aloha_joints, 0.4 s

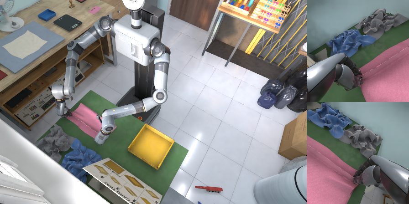R joints 47 40 -54 78 57 -63 42, 650 -158 28, -32 15 -93, 95 7 -32, 0, tips 16 43 125, 24 52 125, 6 50 126, -14 43 57. L joints 49 41 -57 79 57 -61 46, 654 152 29, -30 -17 -94, -95 4 30, 0, tips 18 -36 123, 24 -49 124, 6 -46 124, -14 -42 57. Torso joints 657. Base. Camera 919 627 1274, -48 -24 -84, -55 83 8
[0.850, 0.722, -0.995, 1.371, 1.000, -1.071, 0.804, 0.00, 0.018, -0.036, 0.123, 0.024, -0.049, 0.124, 0.006, -0.046, 0.124, -0.014, -0.042, 0.057, 0.823, 0.705, -0.940, 1.357, 1.000, -1.106, 0.729, 0.00, 0.016, 0.043, 0.125, 0.024, 0.052, 0.125, 0.006, 0.050, 0.126, -0.014, 0.043, 0.057, 0.657, 0.000, 0.000, 0.000]

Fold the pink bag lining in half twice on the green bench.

[0.791, 0.792, -0.979, 1.506, 0.802, -0.965, 0.910, 0.27, 0.017, -0.024, 0.123, 0.026, -0.070, 0.124, 0.006, -0.070, 0.124, -0.013, -0.040, 0.066, 0.775, 0.776, -0.941, 1.486, 0.823, -0.981, 0.840, 0.28, 0.017, 0.024, 0.123, 0.025, 0.069, 0.125, 0.006, 0.070, 0.124, -0.013, 0.040, 0.066, 0.658, 0.000, 0.000, 0.000]
